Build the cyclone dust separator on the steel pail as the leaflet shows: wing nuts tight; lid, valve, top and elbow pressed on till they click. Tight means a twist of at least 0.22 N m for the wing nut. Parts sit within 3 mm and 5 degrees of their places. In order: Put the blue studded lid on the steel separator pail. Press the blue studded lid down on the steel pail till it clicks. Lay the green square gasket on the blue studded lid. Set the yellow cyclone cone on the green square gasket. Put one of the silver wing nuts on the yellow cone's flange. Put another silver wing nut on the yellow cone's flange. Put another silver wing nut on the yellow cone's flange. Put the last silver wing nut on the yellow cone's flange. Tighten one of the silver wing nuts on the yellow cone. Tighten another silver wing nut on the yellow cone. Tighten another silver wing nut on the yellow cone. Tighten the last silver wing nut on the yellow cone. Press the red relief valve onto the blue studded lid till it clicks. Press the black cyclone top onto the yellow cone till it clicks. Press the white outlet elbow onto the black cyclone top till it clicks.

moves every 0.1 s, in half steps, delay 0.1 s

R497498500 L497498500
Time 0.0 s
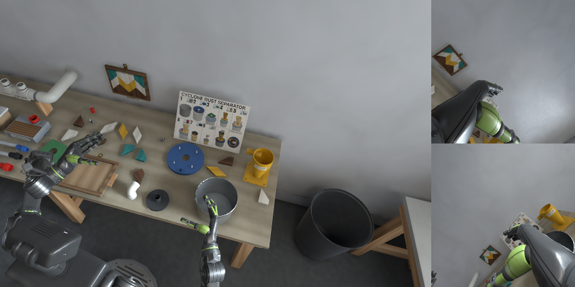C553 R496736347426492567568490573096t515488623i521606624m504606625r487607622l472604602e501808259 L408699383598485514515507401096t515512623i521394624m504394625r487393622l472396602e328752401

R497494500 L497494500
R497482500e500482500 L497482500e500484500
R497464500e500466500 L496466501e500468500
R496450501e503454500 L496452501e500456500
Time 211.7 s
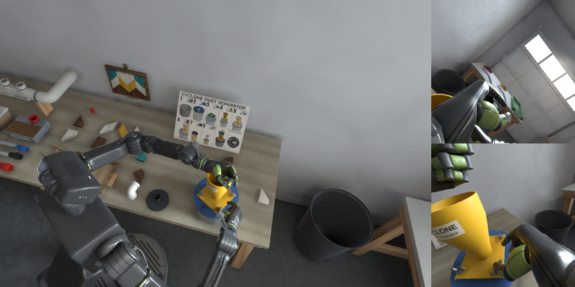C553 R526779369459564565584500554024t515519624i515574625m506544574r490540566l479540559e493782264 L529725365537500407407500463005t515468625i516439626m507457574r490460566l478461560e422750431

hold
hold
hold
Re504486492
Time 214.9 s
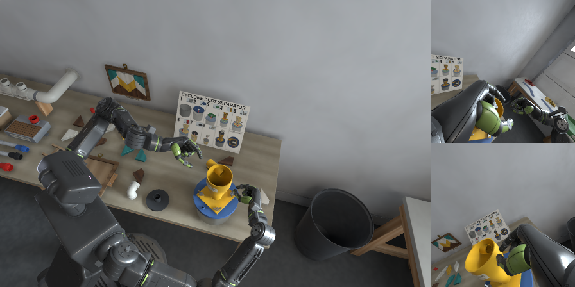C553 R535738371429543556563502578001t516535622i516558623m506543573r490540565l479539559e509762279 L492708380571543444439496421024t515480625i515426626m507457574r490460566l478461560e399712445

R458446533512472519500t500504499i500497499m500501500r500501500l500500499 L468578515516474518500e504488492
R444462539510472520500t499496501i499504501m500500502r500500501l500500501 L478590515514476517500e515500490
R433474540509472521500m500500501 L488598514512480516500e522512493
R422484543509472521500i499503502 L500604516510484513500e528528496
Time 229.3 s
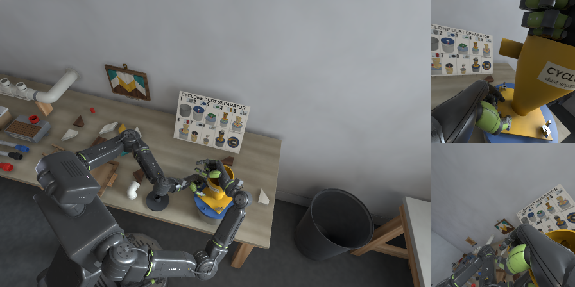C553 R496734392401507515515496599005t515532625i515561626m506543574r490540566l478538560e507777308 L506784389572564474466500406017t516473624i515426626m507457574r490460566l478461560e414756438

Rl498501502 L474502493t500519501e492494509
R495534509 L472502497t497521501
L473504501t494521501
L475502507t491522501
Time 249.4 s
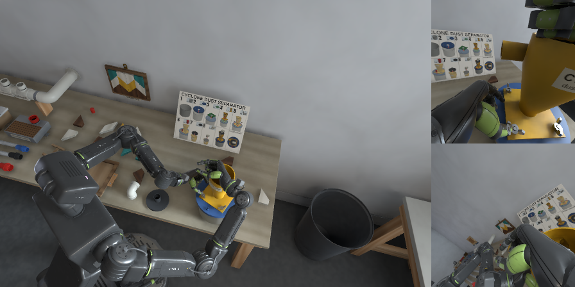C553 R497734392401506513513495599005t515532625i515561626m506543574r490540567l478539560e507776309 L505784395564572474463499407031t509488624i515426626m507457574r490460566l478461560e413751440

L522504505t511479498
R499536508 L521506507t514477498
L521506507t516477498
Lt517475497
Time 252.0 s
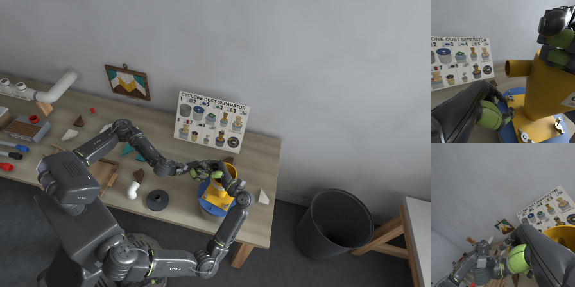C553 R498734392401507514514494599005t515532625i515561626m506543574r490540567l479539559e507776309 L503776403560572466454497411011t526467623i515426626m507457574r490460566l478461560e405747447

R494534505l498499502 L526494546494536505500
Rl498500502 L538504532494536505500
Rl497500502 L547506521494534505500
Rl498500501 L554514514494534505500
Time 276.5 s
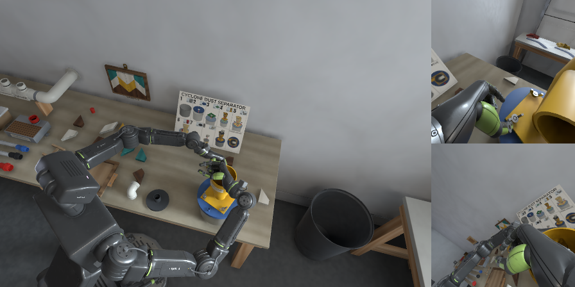C553 R499735390401506513513495599005t515532625i515561626m506543574r490540567l478538560e507775308 L524786413521571433413483455028t513484625i515426626m507457574r490460566l478461560e416749438

L518502506t501494499
Lt501494500
L507500502
Lt502494500
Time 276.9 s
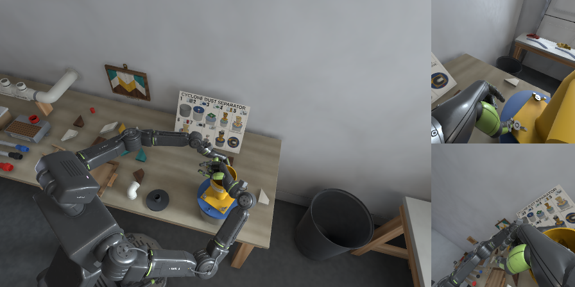C553 R499735390401506513513495599005t515532625i515561626m506543574r490540567l478538560e507775308 L527786414521571433412483455025t513482624i515426626m507457574r490460566l478461560e419749435

hold
Lt503496499
hold
hold
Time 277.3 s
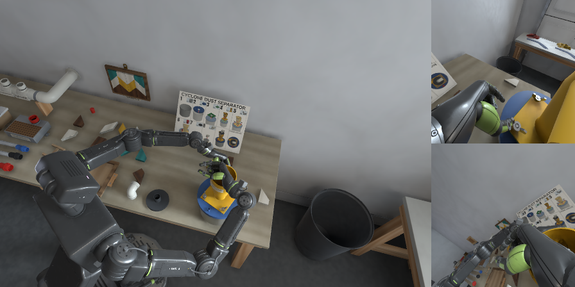C553 R499735390401506513513495599005t515532625i515561626m506543574r490540567l478538560e507775308 L527786414521571433412483455023t513479624i515426626m507457574r490460566l478461560e419749434

L509500498t503497500
L516500495t503498500
L517500492
L515500490
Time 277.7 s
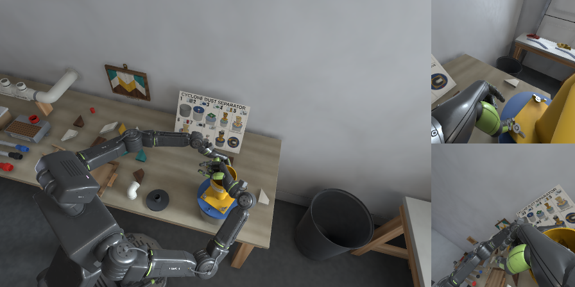C553 R499735390401506513513495599005t515532625i515561626m506543574r490540567l478538560e507775308 L529786414521571433412483455024t514480624i515426626m507457574r490460566l478461560e421749433

L513500487t504497500
L510500484
L508498478t504499500
L506498475
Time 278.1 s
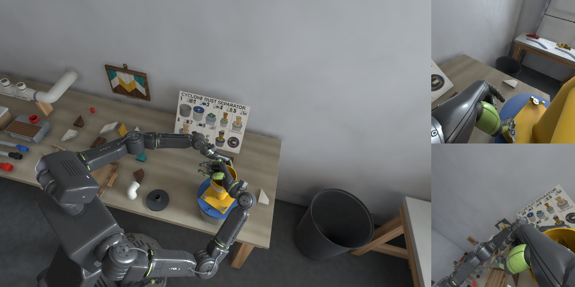C553 R499735390401506513513495599005t515532625i515561626m506543574r490540567l478538560e507775308 L531786412521571433412483455022t515478624i515426626m507457574r490460566l478461560e423749430

L501498476t503502501
L498500478t502503501
L494500487t501505501
L491500489t500505501e490490513
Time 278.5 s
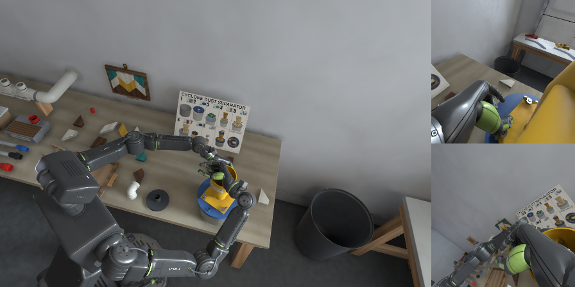C553 R499735390401506513513495599005t515532625i515561626m506543574r490540567l478538560e507775308 L531786407521571433413483455020t517476624i515426626m507457574r490460566l478461560e423749430

L490500490t499506501
L489500493t499506500
L488500497t498506500
L487502500
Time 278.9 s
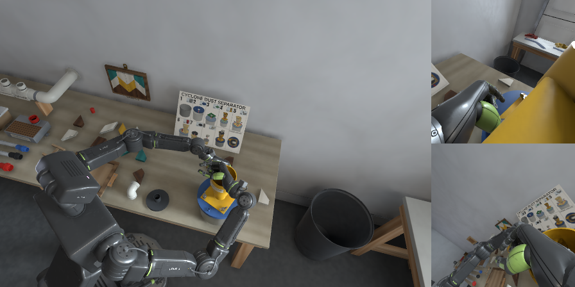C553 R499735390401506513513495599005t515532625i515561626m506543574r490540567l478538560e507775308 L529786405521571433413483455022t518478625i515426626m507457574r490460566l478461560e421747432

L485502504t497506500
L487502506
L488502507t496505500
L487502510t496504500
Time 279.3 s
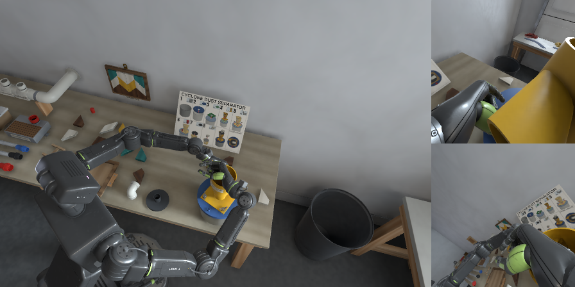C553 R499735390401506513513495599005t515532625i515561626m506543574r490540567l478538560e507775308 L527786405521571433413483455025t518481624i515426626m507457574r490460566l478461560e418747435

L486500514t495503500
L485502517t495502500
L489502521t495501500
L494502525t495500500
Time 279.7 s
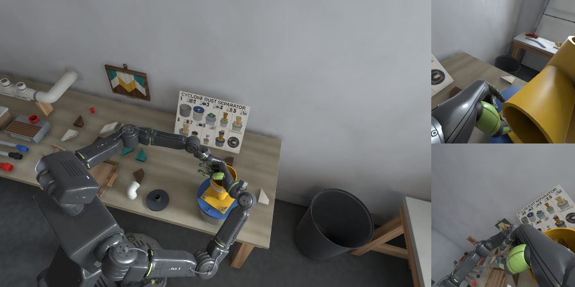C553 R499735390401506513513495599005t515532625i515561626m506543574r490540567l478538560e507775308 L524786407521571433413483454028t516484625i515426626m507457574r490460566l478461560e416747438

L501500524t497497499
L506500521t498496499
L510502515t499495499
L512502516t499495500
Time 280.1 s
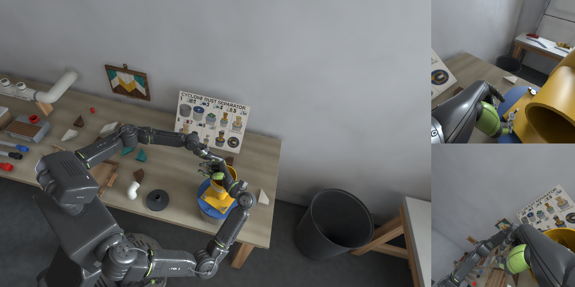C553 R499735390401506513513495599005t515532625i515561626m506543574r490540567l478538560e507775308 L523786411521571433413483455029t513485624i515426626m507457574r490460566l478461560e415748439

L516500513t500494500
L517500509t500494500
L519500505t501493499
L521500501
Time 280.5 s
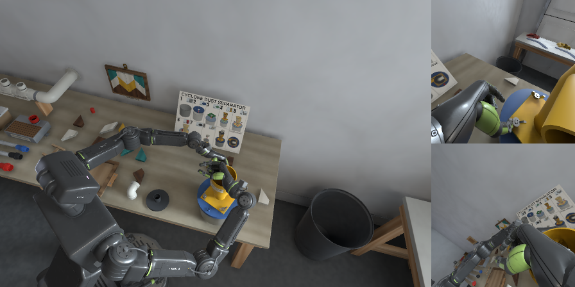C553 R499735390401506513513495599005t515532625i515561626m506543574r490540567l478538560e507775308 L526786414521571433413483455027t513483625i515426626m507457574r490460566l478461560e418749436

L520502497t502493499
L517502492
L513500490
L511500489t504495500
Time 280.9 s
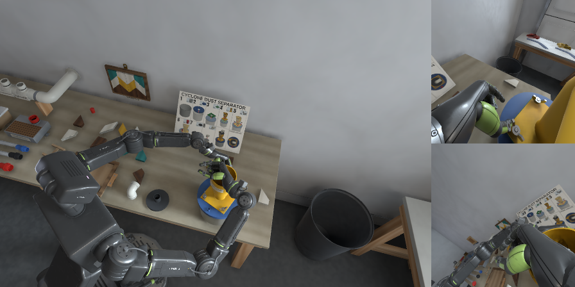C553 R499735390401506513513495599005t515532625i515561626m506543574r490540567l478538560e507775308 L529787413521571433413483455024t512481624i515426626m507457574r490460566l478461560e421749432

L510500484
L508500478t505498500
L506498475
L503498475t504502501
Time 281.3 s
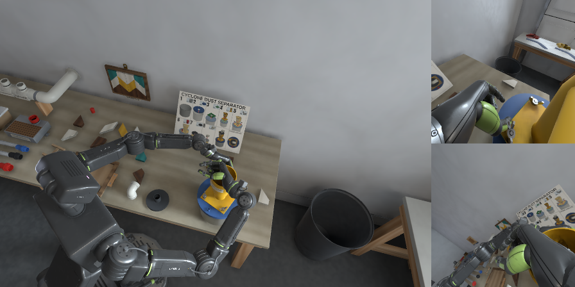C553 R499735390401506513513495599005t515532625i515561626m506543574r490540567l478538560e507775308 L531787411521571433412483455019t514476624i515426626m507457574r490460566l478461560e423749430

L498498478t503504501
L495500484t502505501
L491500489t500506501
L490498490t500506501
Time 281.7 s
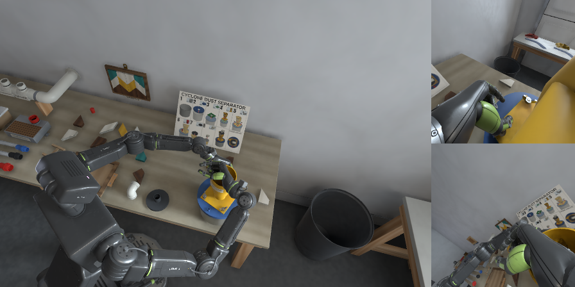C553 R499735390401506513513495599005t515532625i515561626m506543574r490540567l478538560e507775308 L531786406521571433413483455019t517476624i515426626m507457574r490460566l478461560e423749430

L488500494t499507501
L488500497t499507500e487490516
L487502500t498507500
L487502503t497506500
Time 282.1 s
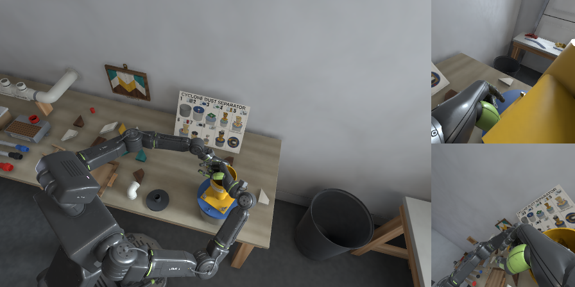C553 R499735390401506513513495599005t515532625i515561626m506543574r490540567l478538560e507775308 L529786404521571433413483455022t518479625i515426626m507457574r490460566l478461560e420748433

L487502503
L487502506t496505500
L487502510
L486502514t495504500
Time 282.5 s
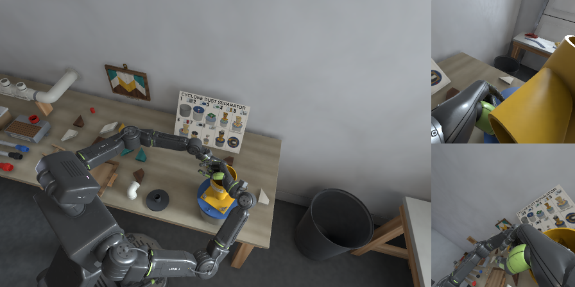C553 R499735390401506513513495599005t515532625i515561626m506543574r490540567l478538560e507776309 L526786405521571433413483455025t518481625i515426626m507457574r490460566l478461560e418747436

L486502518
L489502524t494503500
L491504527t492502500
L495504532t490501499
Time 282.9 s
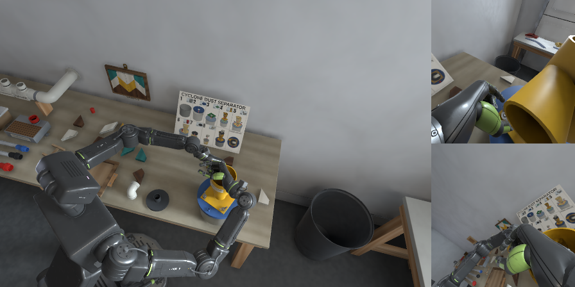C553 R499735390401506513513495599005t515532625i515561626m506543574r490540567l478538560e507776309 L524786407521571433413483455027t520483625i515426626m507457574r490460566l478461560e416747438

L500504533t489499499
L505504532t487497499
L508506532t485494498
L510506533t484491498
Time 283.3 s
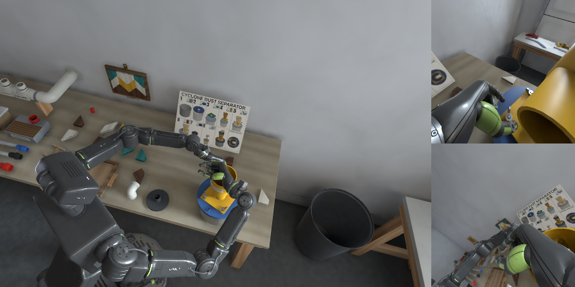C553 R499735390401507513512495599005t515532625i515561626m506543574r490540567l478539560e507775309 L524786409521571432413482455033t522489625i515426626m507457574r490460566l478461560e416748438

L515512522t484489498
Rl498500501 L518506506t496491499
Rl499501501 L512498503t506498501
Rl498501501 L507498502t509501501
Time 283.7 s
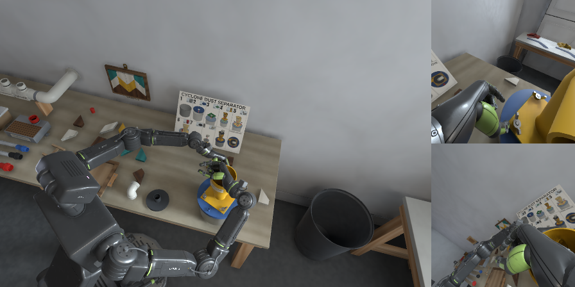C553 R499735390401506513513495599005t515532625i515561626m506543574r490540567l478538560e507776309 L527787414521571433413483455023t506479623i515426626m507457574r490460566l478461560e418749435

Rl498501501
Rl497500502
Rl498500502
Rl497500502
Rl498501502
